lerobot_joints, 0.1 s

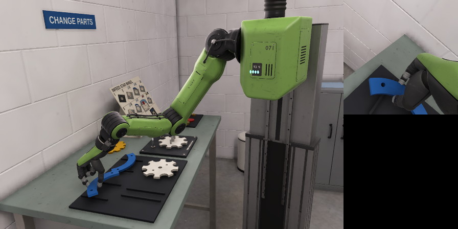R joints 14 28 95 -91 57, 513 -404 52, -2 6 -100, 51 -86 -6, 13, tips 15 26 124, 16 65 125, 6 44 66, -10 40 59. Torso joints 785. Base. Camera 935 309 512, -73 -62 -29, -63 77 -5
{"j1.pos": 14.4, "j2.pos": 28.2, "j3.pos": 95.0, "j4.pos": -90.6, "j5.pos": 57.2, "grip.pos": 13, "thumb_x.pos": 14.9, "thumb_y.pos": 26.2, "thumb_z.pos": 124.1, "index_x.pos": 16.0, "index_y.pos": 64.5, "index_z.pos": 125.0, "middle_x.pos": 6.3, "middle_y.pos": 43.8, "middle_z.pos": 66.4, "ring_x.pos": -10.1, "ring_y.pos": 40.5, "ring_z.pos": 59.0, "t1.pos": 785.4, "forward.pos": 0.0, "left.pos": 0.0, "turn_left.pos": 0.0}

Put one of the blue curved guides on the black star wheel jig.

{"j1.pos": 16.3, "j2.pos": 29.0, "j3.pos": 98.2, "j4.pos": -96.1, "j5.pos": 56.9, "grip.pos": 0, "thumb_x.pos": 19.2, "thumb_y.pos": 61.1, "thumb_z.pos": 110.1, "index_x.pos": 21.4, "index_y.pos": 30.8, "index_z.pos": 109.1, "middle_x.pos": 6.3, "middle_y.pos": 43.8, "middle_z.pos": 63.4, "ring_x.pos": -10.1, "ring_y.pos": 41.2, "ring_z.pos": 57.7, "t1.pos": 785.4, "forward.pos": 0.1, "left.pos": 0.0, "turn_left.pos": 0.0}
